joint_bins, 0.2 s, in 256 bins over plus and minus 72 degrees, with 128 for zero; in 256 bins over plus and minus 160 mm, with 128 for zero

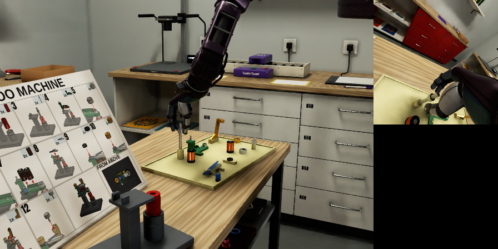R joints 71 65 -126 106 -157 66 -44, 384 -382 94, -1 0 -100, 54 -84 0, 29, tips 12 18 104, 20 60 106, 6 60 105, -8 34 55, -18 33 50. Torso joints 887. Base. Camera 435 683 402, -6 -96 -27, -100 7 0

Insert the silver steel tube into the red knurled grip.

128 128 128 128 128 128 128 87 128 130 128 128 126 128 128 126 128 128 128 128 128 128 128 128 128 128 128
